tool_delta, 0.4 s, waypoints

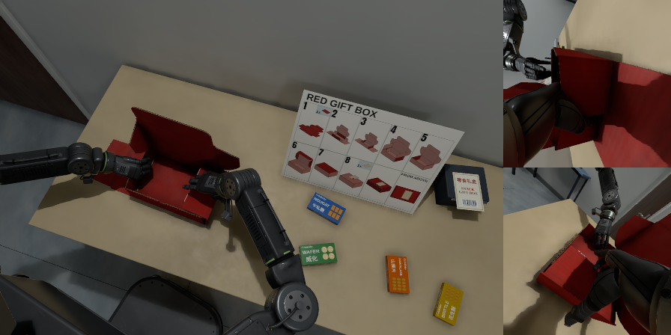R -121 938 311, -3 100 1, -92 -3 39, 81, tips 12 -11 103, 21 115 88, 4 88 100, -10 79 101, -21 69 89. L -339 1005 426, 31 79 53, -86 0 51, 0, tips 12 -34 103, 17 -44 105, 3 -43 105, -10 -42 102, -23 -41 92. Base. Camera 1027, 0 92 39, 100 0 0

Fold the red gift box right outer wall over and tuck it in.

R500497509480500500499t500500500i500501499m506506499r500502501l500503500 L501500502500500500500t504472485i500518491m501508495r500502499l501502499 B500500500
